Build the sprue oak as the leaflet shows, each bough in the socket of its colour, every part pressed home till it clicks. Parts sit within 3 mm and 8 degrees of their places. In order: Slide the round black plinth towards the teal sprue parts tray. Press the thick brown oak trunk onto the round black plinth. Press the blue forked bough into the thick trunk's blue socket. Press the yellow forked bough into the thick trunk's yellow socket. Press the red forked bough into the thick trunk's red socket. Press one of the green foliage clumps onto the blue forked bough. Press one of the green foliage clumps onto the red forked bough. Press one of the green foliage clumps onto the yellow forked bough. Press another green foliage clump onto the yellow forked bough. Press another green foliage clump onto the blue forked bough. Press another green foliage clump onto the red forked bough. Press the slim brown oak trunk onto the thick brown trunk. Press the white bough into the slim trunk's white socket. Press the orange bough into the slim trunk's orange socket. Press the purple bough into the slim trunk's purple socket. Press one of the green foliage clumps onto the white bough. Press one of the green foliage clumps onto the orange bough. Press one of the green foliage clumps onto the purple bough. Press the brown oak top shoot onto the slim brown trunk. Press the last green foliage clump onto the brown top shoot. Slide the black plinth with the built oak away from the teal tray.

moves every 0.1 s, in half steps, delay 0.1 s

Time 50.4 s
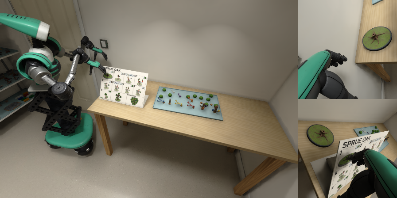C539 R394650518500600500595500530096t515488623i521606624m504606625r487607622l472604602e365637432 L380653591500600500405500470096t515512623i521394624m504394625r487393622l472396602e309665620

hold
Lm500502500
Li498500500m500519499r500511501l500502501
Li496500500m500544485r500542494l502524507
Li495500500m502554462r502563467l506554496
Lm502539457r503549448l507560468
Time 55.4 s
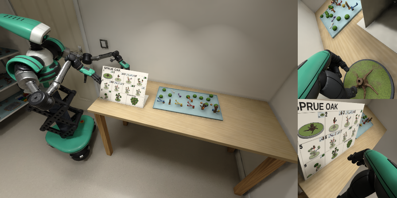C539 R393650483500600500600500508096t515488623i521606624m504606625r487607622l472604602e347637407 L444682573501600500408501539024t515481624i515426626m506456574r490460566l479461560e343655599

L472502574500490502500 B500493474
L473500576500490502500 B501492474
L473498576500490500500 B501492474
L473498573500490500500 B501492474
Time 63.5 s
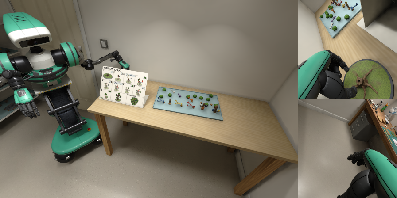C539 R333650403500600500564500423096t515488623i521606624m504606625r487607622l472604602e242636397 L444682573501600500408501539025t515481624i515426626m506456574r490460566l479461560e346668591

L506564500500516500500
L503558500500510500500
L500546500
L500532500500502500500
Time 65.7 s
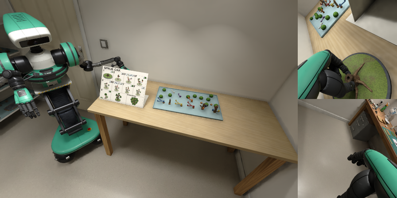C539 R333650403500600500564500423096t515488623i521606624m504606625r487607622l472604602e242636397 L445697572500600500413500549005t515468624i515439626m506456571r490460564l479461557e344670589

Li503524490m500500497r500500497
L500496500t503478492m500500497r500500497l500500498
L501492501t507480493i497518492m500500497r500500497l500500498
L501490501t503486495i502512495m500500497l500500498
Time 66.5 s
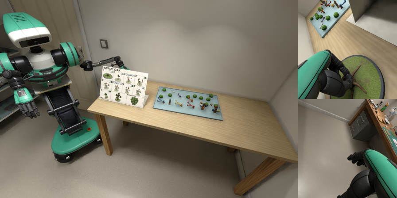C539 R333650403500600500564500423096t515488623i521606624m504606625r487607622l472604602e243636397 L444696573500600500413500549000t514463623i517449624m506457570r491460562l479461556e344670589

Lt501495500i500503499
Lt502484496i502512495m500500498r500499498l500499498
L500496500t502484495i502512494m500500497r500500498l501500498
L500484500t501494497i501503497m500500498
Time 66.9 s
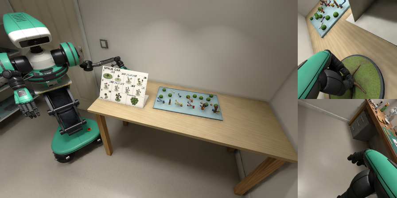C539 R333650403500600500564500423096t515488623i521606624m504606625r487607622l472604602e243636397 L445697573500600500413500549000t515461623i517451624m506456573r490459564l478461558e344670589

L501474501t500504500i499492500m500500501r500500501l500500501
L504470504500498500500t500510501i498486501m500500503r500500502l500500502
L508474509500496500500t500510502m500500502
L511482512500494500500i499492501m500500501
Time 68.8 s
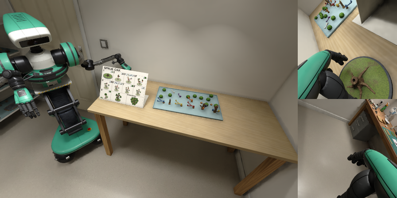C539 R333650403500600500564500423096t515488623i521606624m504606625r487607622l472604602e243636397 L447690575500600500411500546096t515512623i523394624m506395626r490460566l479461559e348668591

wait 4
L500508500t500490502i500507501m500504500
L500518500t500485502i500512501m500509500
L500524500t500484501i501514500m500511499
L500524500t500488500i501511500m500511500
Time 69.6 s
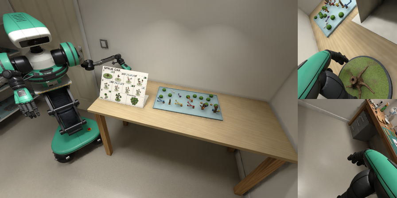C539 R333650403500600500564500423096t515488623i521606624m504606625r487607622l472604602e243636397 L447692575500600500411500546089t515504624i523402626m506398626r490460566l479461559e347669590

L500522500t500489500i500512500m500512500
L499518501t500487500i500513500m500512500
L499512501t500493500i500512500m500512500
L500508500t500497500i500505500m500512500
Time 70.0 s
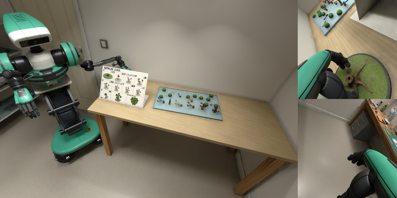C539 R333650403500600500564500423096t515488623i521606624m504606625r487607622l472604602e243636397 L447696575500600500411500546056t515487625i524419625m506414625r490460566l479461559e346670590

Lt500498500i500503500m500505500
L500500500t500497500m500504500
Lt500501500i500501500m500501500
Lt500495499i500503499m500504499
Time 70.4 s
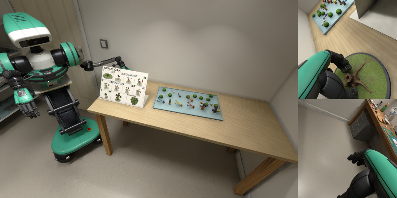C539 R333650403500600500564500423096t515488623i521606624m504606625r487607622l472604602e243636397 L447697575500600500411500546043t515483625i524426625m506424625r490460566l479461559e346670589

Lt500497500i500503500m500503500
Lt500495500i500504500m500505500
Lt500496500i500503500m500504500
Lt500496500i500504500m500505500
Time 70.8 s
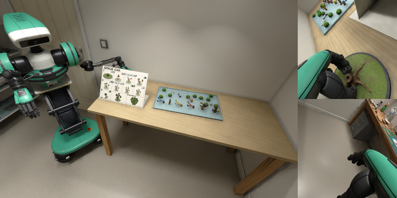C539 R333650403500600500564500423096t515488623i521606624m504606625r487607622l472604602e243636397 L447697575500600500411500546034t515479624i524429625m506429625r490460566l479461559e346670589

Lt500496500i500504500m500505500
Lt500496500i500504500m500505500
Lt500496500i500504500m500505500
Lt500496500i500504500m500505500
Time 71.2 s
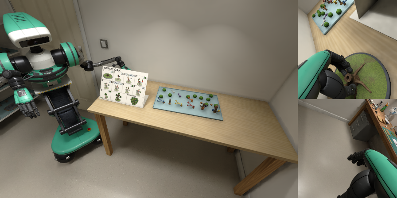C539 R333650403500600500564500423096t515488623i521606624m504606625r487607622l472604602e243636397 L447697575500600500411500546023t515473624i524435625m506436625r490460566l479461559e346670589

Lt500496500i500504500m500505500
Lt500495500i500504500m500505500
Lt500496500i500504500m501500500
Lt499500500i500505500
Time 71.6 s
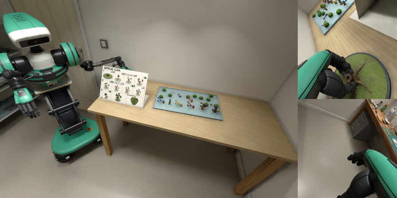C539 R333650403500600500564500423096t515488623i521606624m504606625r487607622l472604602e242636397 L447697575500600500411500546015t515470625i524439625m506440626r490460566l479461559e346670589

Lt500496499i499501500m500503499
Lt501489497i499503499m499507498r500500498l500500498
Lt502486496i499505498m499509497r500500497
Ll501500497
Lt502486496i499506498m500509496r500500497
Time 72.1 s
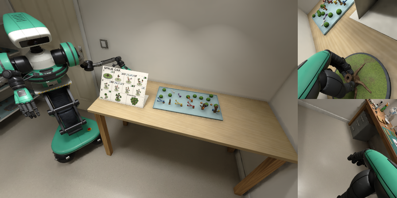C539 R333650403500600500564500423096t515488623i521606624m504606625r487607622l472604602e243636397 L447697575500600500411500546013t515468624i524441625m506440626r491460563l479461557e346670589

Ll501499498
L500498500r499500497l500500498
L500494500
L500492500r500500497l500500498
L500490500m500510496l500499498
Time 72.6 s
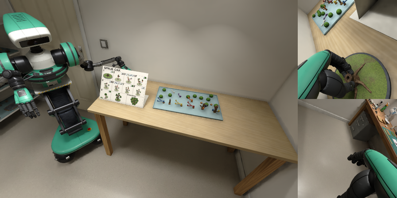C539 R333650403500600500564500423096t515488623i521606624m504606625r487607622l472604602e243636397 L447697575500600500411500546013t515468624i524441625m506440626r490460560l479461554e346670589

L500490500t502484495i498507498r500499498l500499498
Lt502482494i498508497m499511495
Lt502481494r500499499l500499499
Lr500499499l500499499
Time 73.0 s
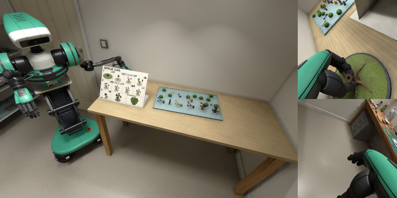C539 R333650403500600500564500423096t515488623i521606624m504606625r487607622l472604602e243636397 L447697575500600500411500546012t515468624i524441625m506440626r490459557l478459552e346670589

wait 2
L504494496500498500500r499499499
L512496495
L522496488500496500500
L530498486500496500500
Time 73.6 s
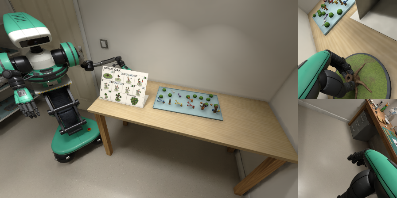C539 R333650403500600500564500423096t515488623i521606624m504606625r487607622l472604602e243636397 L449696575500600500411500545012t515468625i524441625m506441626r490458556l478459551e348670589

L542498478500494500500
L552498474500492500500
L564496469500492500500
L572496467500492500500
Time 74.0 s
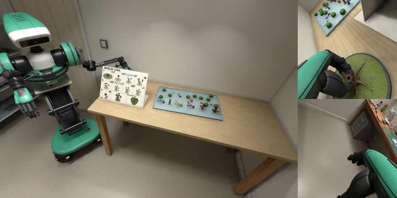C539 R333650403500600500564500423096t515488623i521606624m504606625r487607622l472604602e242636397 L458697570500600499409500541012t516468625i524441625m505441625r490458556l478459551e358669588

L580496463501490499500
L583496460501488499500
L583496460501488499500
L583496460499488499500
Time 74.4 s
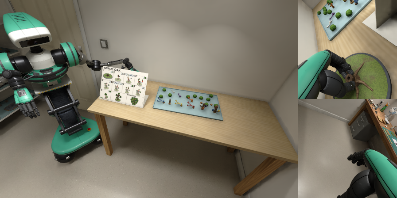C539 R333650403500600500564500423096t515488623i521606624m504606625r487607622l472604602e242636397 L474696563499600500406499534012t516468625i524441625m505442625r490458556l478459551e373665584

L583498460499490499500
L580496463500490497500
L572496467501490499500
L564496469499492499500t500481493m500508496
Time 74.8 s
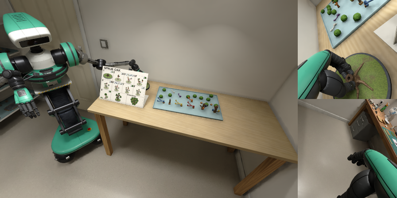C539 R333650403500600500564500423096t515488623i521606624m504606625r487607622l472604602e242636397 L491696555499600500404499527011t516468625i524441625m505442625r490458556l478459551e388658577

L555496474499492499500
L545496478500494497500
L535498482500496497500
L525498486500496497500
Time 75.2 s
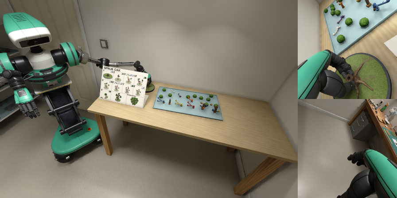C539 R333650403500600500564500423096t515488623i521606624m504606625r487607622l472604602e243636397 L501696550500600500403500523011t516468624i524441625m505442625r490458556l478459551e396653570

L517500489
L513502494500498500500
hold
hold
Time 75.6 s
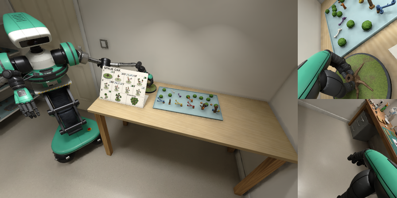C539 R333650403500600500564500423096t515488623i521606624m504606625r487607622l472604602e243636397 L505697548500600500402500521011t516468625i524441625m505442625r490458556l478459551e398652568

hold
L500498500
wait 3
L500500500t500483495i499506498m500506498
Lt500493498i499502499m500503499
Lt500501500i500499500m500499500
Lt500501500i500499500
Lt500501500i500498500m500498500
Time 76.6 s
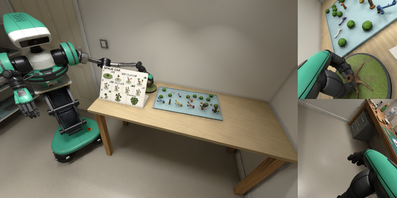C539 R333650403500600500564500423096t515488623i521606624m504606625r487607622l472604602e242636397 L505696548500600500402500521013t515469625i524441625m505442625r490458556l478459551e399652568

Lt500501500i500498500m500497500
Lt500504500i500496500m500495500r500500501
Lt500510499i500490500m500489500r500502503l500501504
Lt500512499i500486500m501485500r500502506l500501503
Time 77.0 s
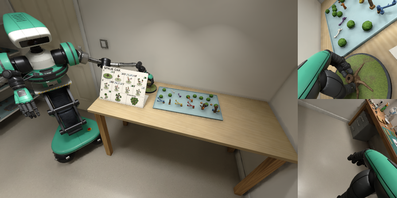C539 R333650403500600500564500423096t515488623i521606624m504606625r487607622l472604602e243636397 L505696548500600500402500521026t515475625i524435625m505435625r490458557l478459552e399652568

Lr500501504l501502506
L500500500t500504500i500494500l501501504
Lr500500502l501501504
hold
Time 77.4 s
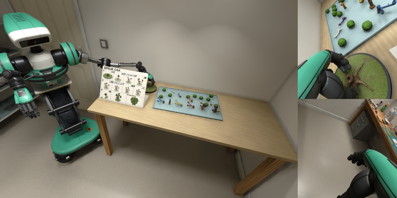C539 R333650403500600500564500423096t515488623i521606624m504606625r487607622l472604602e243636397 L505697548500600500402500521045t515484624i524424625m506423625r490459562l479461558e399652568

Lr500500502
L500498500r500500502
L500484500r500500502
L500464500r500500502
L497432500
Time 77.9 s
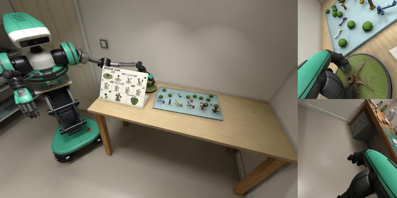C539 R333650403500600500564500423096t515488623i521606624m504606625r487607622l472604602e243636397 L505693548500600500402500521045t515484624i524424625m506423625r490460565l479461559e399651568

L494402500500502500500
L493378498
L492366500500502500500
L487362498500502500500
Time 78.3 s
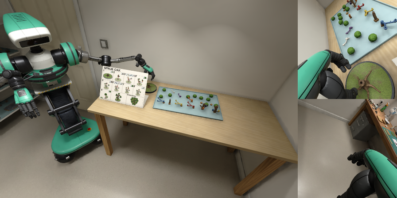C539 R333650403500600500564500423096t515488623i521606624m504606625r487607622l472604602e243636397 L504671548501600500402501522045t515484624i524424625m506423625r490460566l479461559e401644571

L482360498
L472362496500504503500
L462366497
L445374493499504501500
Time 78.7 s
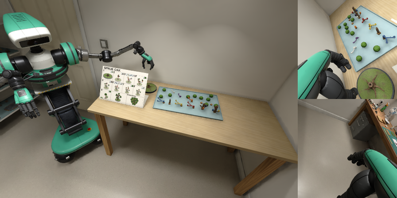C539 R333650403500600500564500423096t515488623i521606624m504606625r487607622l472604602e243636397 L499643547500600500403500524045t515484624i524424625m506423625r490460566l479461559e403633574

L428386490
L404410484500504500500
L385438480
L372470473500504503500
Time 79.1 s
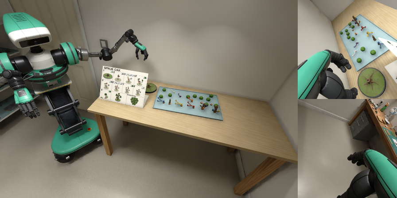C539 R333650403500600500564500423096t515488623i521606624m504606625r487607622l472604602e243636397 L483624545501600500403501526045t515484624i524424625m506423625r490460566l479461559e403631575

L370492461e478550509
L378504440e473522530
L392508420501504504500e475492541
L410508398500504503500e487462536
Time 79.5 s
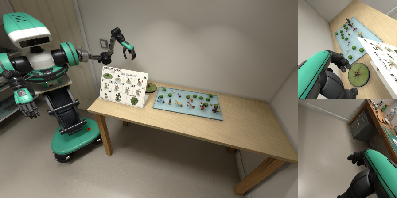C539 R333650403500600500564500423096t515488623i521606624m504606625r487607622l472604602e243637397 L456622533501600500404501527045t515484624i524424625m506423625r490460566l479461559e398641579

L428510382500504503500e502444523
L444508370
L455508365497504503500
L464508362497504503500
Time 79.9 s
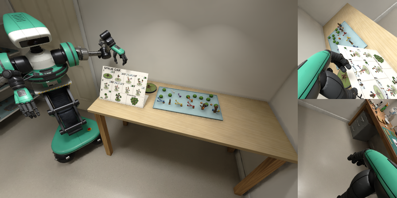C539 R333650403500600500564500423096t515488623i521606624m504606625r487607622l472604602e243636397 L444624511501600501404501529045t515484624i524424625m506423625r490460566l479461559e399631581

L471508364
L477506377
L485506395497502500500
L491504430
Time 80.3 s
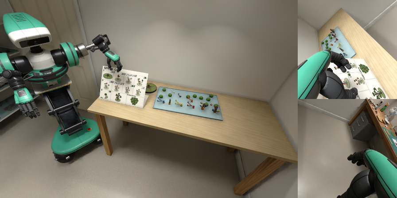C539 R333650403500600500564500423096t515488623i521606624m504606625r487607622l472604602e243636397 L438625485500600502405500531045t515484624i524424625m506423625r490460566l479461559e401601576

hold
L500500494
hold
hold
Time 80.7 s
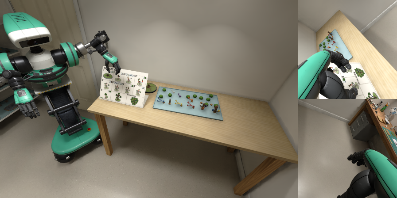C539 R333650403500600500564500423096t515488623i521606624m504606625r487607622l472604602e243636397 L438625479500600501405500531045t515484624i524424625m506423625r490460566l479461559e401592570

E488502
E463506
E429512
E396517
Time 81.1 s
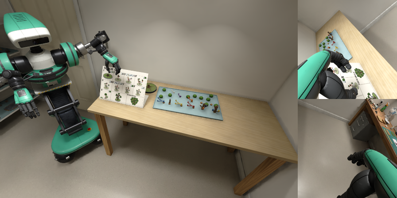C539 R333650403500600500564500423096t515488623i521606624m504606625r487607622l472604602e243636397 L438625479500600500405500531045t515484624i524424625m506423625r490460566l479461559e401592570

E370521
E355524
E353524
E364522
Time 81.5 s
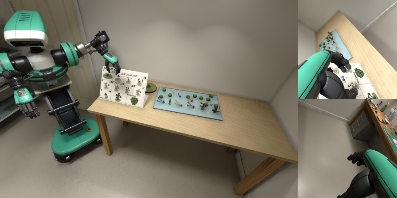C539 R333650403500600500564500423096t515488623i521606624m504606625r487607622l472604602e243636397 L438625479500600500405500531045t515484624i524424625m506423625r490460566l479461559e401592570

E389518
E423513
hold
hold
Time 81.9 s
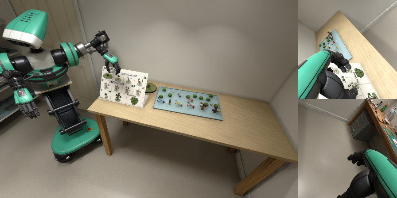C539 R333650403500600500564500423096t515488623i521606624m504606625r487607622l472604602e243636397 L438625479500600500405500531045t515484624i524424625m506423625r490460566l479461559e401592570

hold
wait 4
Rm500499500
Ri498500500m500485500r500492501l500499501
Ri496500500m500453485r500462496l502480507
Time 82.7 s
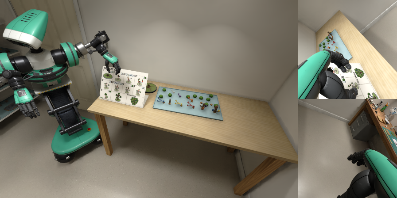C539 R333650403500600500564500423096t515488623i521606624m504605625r487606622l472604602e243636397 L438625479500600500405500531045t515484624i524424625m506423625r490460566l479461559e401592570

Ri495500500m501446465r502438471l505448498
Rm502461454r503449450l507439471
Ri498500500m502484466r503477452l505462452
Rl502489465
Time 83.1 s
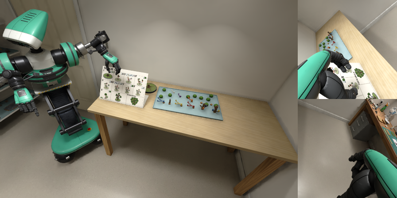C539 R333650403500600500564500423072t515488623i516604624m505546584r490541582l478541587e243636397 L438625479500600500405500531045t515484624i524424625m506423625r490460566l479461559e401592570

Rr500500492l500501484
Rr500500498
hold
R501502504504500499500l500500499
